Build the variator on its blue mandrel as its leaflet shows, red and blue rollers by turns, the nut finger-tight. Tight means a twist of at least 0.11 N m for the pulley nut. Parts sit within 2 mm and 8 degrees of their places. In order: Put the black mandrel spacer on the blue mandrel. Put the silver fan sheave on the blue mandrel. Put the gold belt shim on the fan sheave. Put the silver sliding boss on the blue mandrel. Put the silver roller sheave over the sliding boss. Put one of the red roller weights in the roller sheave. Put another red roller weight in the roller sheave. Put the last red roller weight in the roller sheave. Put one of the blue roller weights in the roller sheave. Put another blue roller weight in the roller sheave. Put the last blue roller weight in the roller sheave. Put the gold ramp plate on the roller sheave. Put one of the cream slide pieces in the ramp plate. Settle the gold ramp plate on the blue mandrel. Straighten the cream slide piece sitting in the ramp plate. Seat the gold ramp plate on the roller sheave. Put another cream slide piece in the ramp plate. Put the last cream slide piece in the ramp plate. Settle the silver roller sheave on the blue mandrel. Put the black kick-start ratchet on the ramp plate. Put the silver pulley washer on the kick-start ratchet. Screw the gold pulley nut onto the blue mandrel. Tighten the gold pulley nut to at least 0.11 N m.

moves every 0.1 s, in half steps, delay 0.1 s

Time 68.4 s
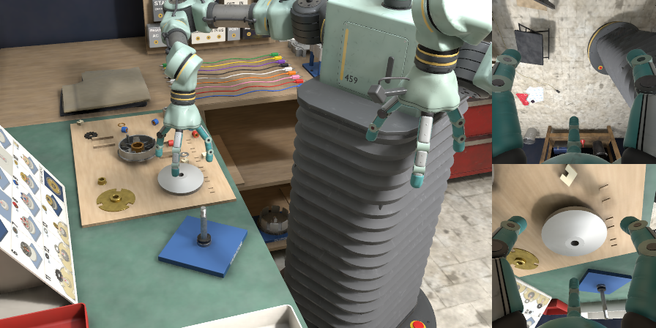C533 R461688547495598481582493443134t500425647i564537647m435538647e457621628 L569617446500600500427500568142t500582647i571459647m429459647e637576438

hold
hold
hold
R501498498504506501500
R502498493509514502500
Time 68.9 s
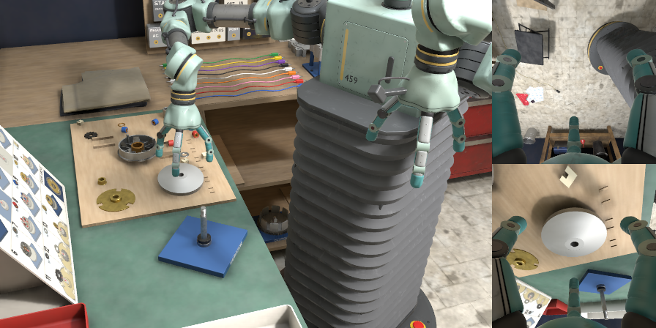C533 R461688548495598481582493443134t500425647i564537647m435538647e457621628 L569617446500600500427500568142t500582647i571459647m429459647e637576438

R502498485519532501500
R503498479527550499500
R502500475535562499500e471500392
R503500472535562499500
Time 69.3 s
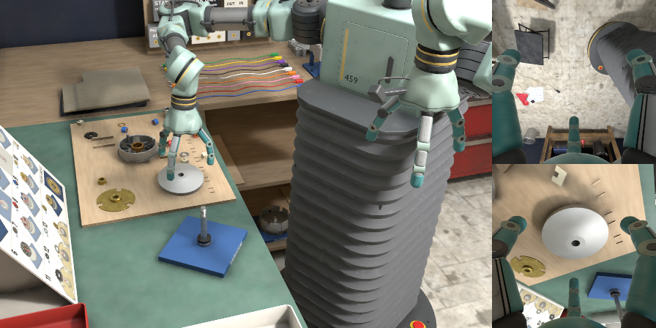C533 R461689545493600496565501424134t500425647i564537647m435538647e453622616 L569617446500600500427500568142t500582647i571459647m429459647e637576438

R503498479529550501500
R503498487521534501500
R503498495511518501500
R502498499504508501500
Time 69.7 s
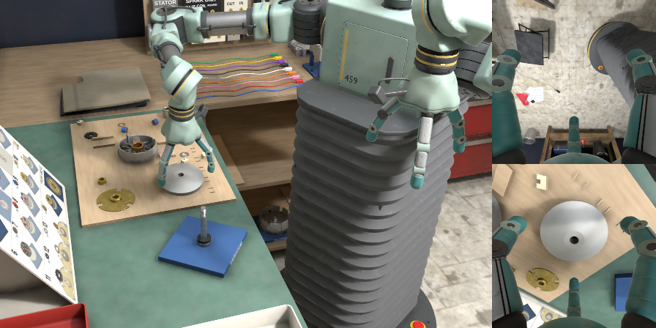C533 R461689542494599512546513412134t500425647i564537647m435538647e451622604 L569617445500600500427500568142t500582647i571459647m429459647e637576438

hold
hold
hold
R501506502
R499516504
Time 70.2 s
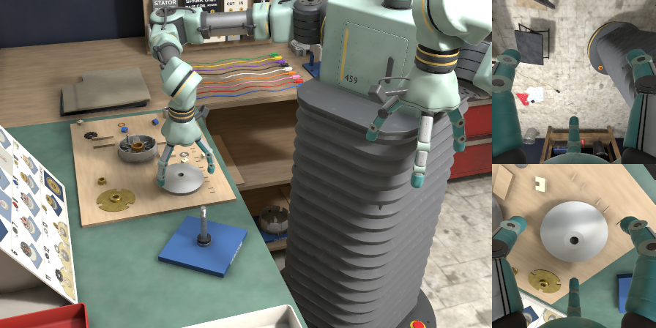C533 R461689542494599512545514412134t500425647i564537647m435538647e451622604 L569617446500600500427500568142t500582647i571459647m429459647e637576438

R498532507
R498544509
R500544508
R500534506
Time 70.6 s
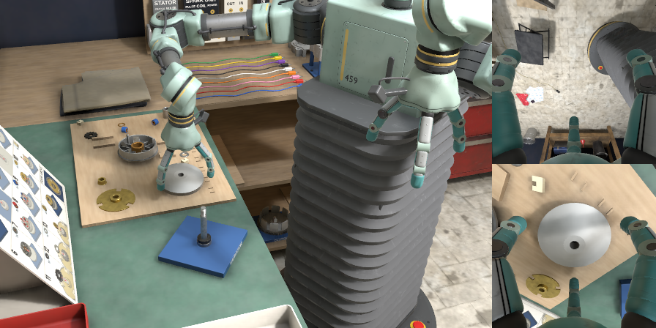C533 R460695543494599512545514412134t500425647i564537647m435538647e451625604 L569617446500600500427500568142t500582647i571459647m429459647e637576438

R501518502
hold
hold
hold
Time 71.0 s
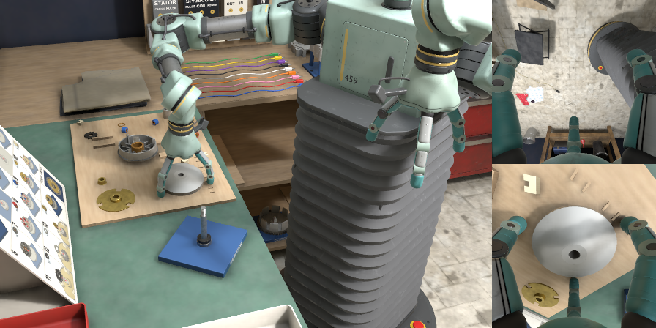C533 R460698543494599512545514412134t500425647i564537647m435538647e452627604 L569617446500600500427500568142t500582647i571459647m429459647e637576438

Rt500506500i497498500m503498500
hold
Ri497498500m503498500
Rt500502500i497498500m503498500
Rt500501500i497498500m503498500
Rt500502500i497498500m503498500
Rt500502500i497498500m503498500
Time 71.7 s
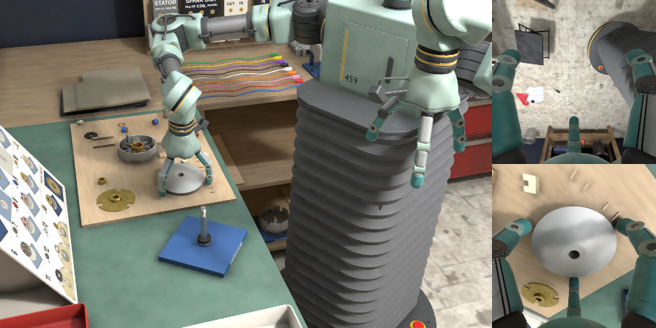C533 R460698543494599512545514412119t500432647i558534647m441534647e452627604 L569617446500600500427500568142t500582647i571459647m429459647e637576438

Rt500503500i497498500m503498500
Rt500503500i497498500m503498500
Rt500503500i497498500m503498500
Rt500503500i501501500m503498500
Rt500503500m504498500
Ri494497501m506497501
Rt500512500i481489500m517490500
Rt500522500i469482498m528483498
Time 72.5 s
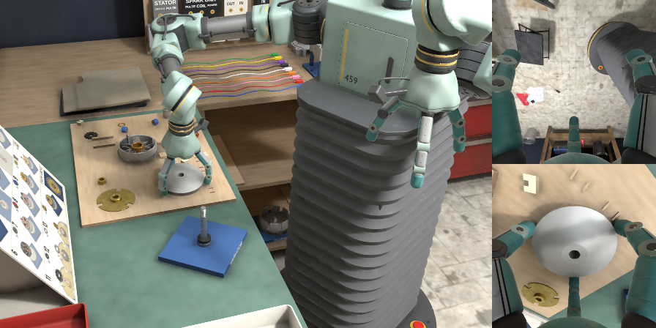C533 R460698543494599512545514412110t500437647i555532647m446531647e452627604 L569617446500600500427500568142t500582647i571459647m429459647e637576438

Rt500524500i468482497m531481497
Rm531482497
Rt500523499
hold
R501492502
R501486502
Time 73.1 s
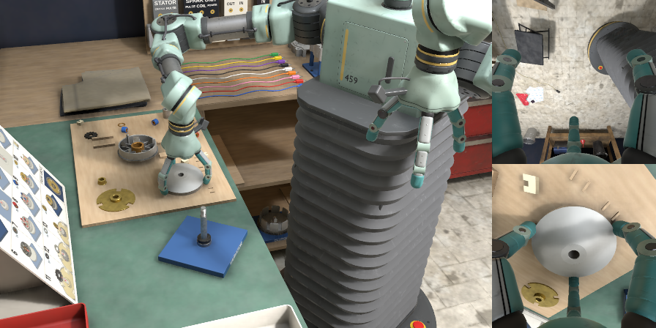C533 R460698543494599512545514412109t500438647i555531647m446531647e452627604 L569617446500600500427500568142t500582647i571459647m429459647e637576438

R502472501
R502462501
R502462501
R502470501
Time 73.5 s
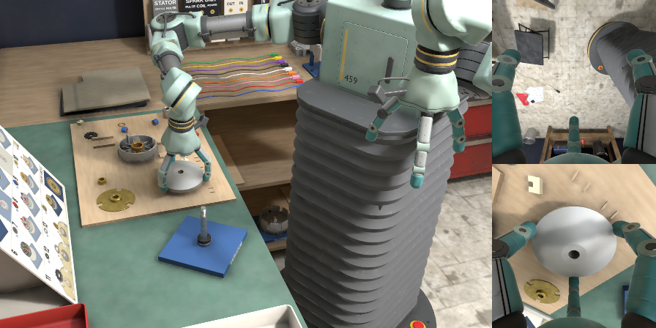C533 R460694543494599512545514412109t500438647i554531647m446531647e451624605 L569617446500600500427500568142t500582647i571459647m429459647e637576438

R502480501
hold
hold
Rm530481497
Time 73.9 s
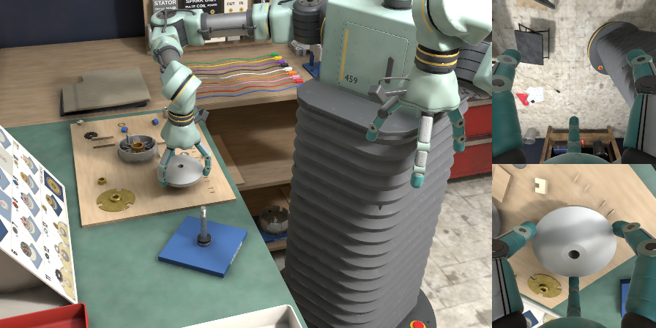C533 R460692544494599512545514412109t500438647i554531647m446531647e451623605 L569617446500600500427500568142t500582647i571459647m429459647e637576438

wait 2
R504486491498498499500
R509472479498496499500
R518444450497492497500
R527420422497488497500
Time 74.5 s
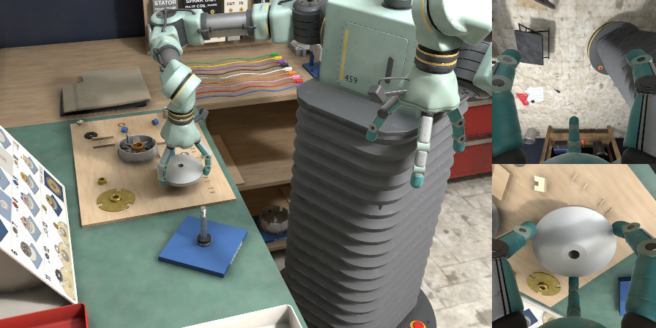C533 R461689541494599511546512412109t500438647i554531647m446531647e451622602 L569617446500600500427500568142t500582647i571459647m429459647e637576438

R535404391495484495500
R543404373493482496500
R546424361493480496500
R547448359493478496500
